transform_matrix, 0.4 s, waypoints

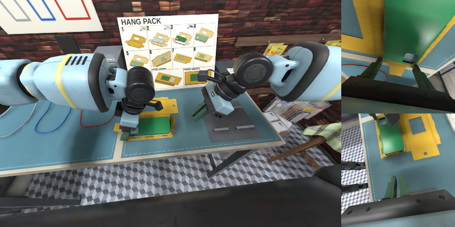R 445 -125 53, 1 50 -87, 100 -2 0, 9. L 449 138 16, 1 45 -89, -100 2 0, 82. Base. Head -6 52. Camera 208 -8 385, 61 -7 -79, -11 -99 0
right matrix: 0.019 1.000 0.011 0.445 0.867 -0.022 0.498 -0.125 0.498 0.000 -0.867 0.053; gripper: 0.009
left matrix: -0.014 -1.000 0.006 0.449 -0.891 0.015 0.453 0.138 -0.453 0.001 -0.892 0.016; gripper: 0.082
base: 0.000 0.000 0.000
head: -0.106 0.906

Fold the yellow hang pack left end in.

right matrix: 0.019 1.000 0.011 0.445 0.867 -0.022 0.499 -0.125 0.499 0.000 -0.867 0.053; gripper: 0.010
left matrix: -0.016 -1.000 0.014 0.449 -0.745 0.021 0.667 0.133 -0.667 0.000 -0.745 0.017; gripper: 0.079
head: -0.109 0.902
